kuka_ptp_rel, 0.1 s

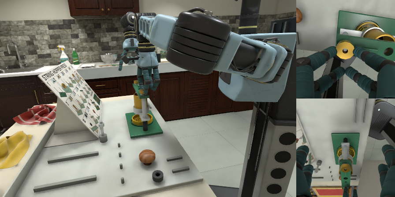R joints 114 22 -100 67 -56 92 23, 528 -70 241, -10 24 -97, -92 -38 0, 112, tips 18 -66 131, 19 66 131, -19 66 131, -19 -66 131. L joints 108 47 -88 113 -73 99 7, 413 154 197, 0 -1 -100, 51 -86 1, 23, tips 19 18 131, 19 -20 131, -19 -8 127, -19 7 127. Torso joints 660. Base. Camera 295 754 377, 19 -92 -34, -98 -18 -4

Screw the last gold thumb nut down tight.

L: GRIP(8.1)
